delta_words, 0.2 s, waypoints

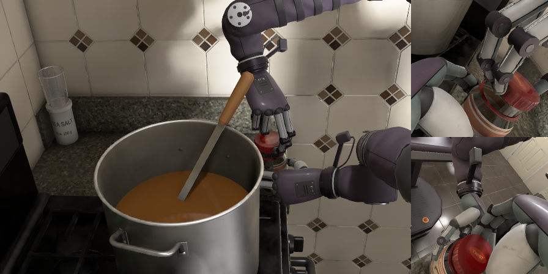R 109 622 888, 0 100 0, 41 0 -91, 56, tips 16 5 140, 23 75 141, 5 77 141, -9 36 58, -23 36 52. L 106 696 887, -39 35 85, 91 0 41, 63, tips 15 -4 140, 23 -80 141, 7 -83 140, -9 -36 58, -23 -36 52. Camera 1668, -3 57 82, 100 5 0

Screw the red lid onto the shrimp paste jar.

R right 1 up 19 tipaway 0 close 15t500515499i499493499m500492499r500499500l500500500 L right 0 tipaway 0 close 15t501460492i498522495m499522494r500500500l500500500
